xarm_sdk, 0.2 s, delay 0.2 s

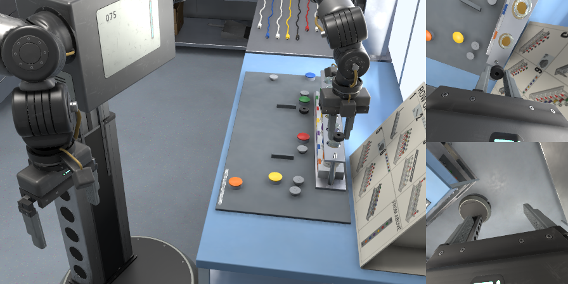R 394 -487 319, 0 0 -100, 0 -100 0, 110. L 618 190 177, 0 0 -100, 82 57 0, 29. Base. Camera 935 -886 915, -44 69 -58, 84 54 0
right.set_servo_cartesian([393.9, -486.9, 318.9, -180.0, 0.0, 0.0])
right.set_gripper_position(850)
left.set_servo_cartesian([618.3, 190.5, 177.1, 179.8, -0.2, 124.5])
left.set_gripper_position(223)
base.move(0.0, 0.0, 0.0)

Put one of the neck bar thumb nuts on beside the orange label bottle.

right.set_servo_cartesian([394.0, -486.8, 318.8, -180.0, 0.0, 0.0])
left.set_servo_cartesian([618.3, 191.0, 152.1, 179.8, -0.2, 124.5])
left.set_gripper_position(151)
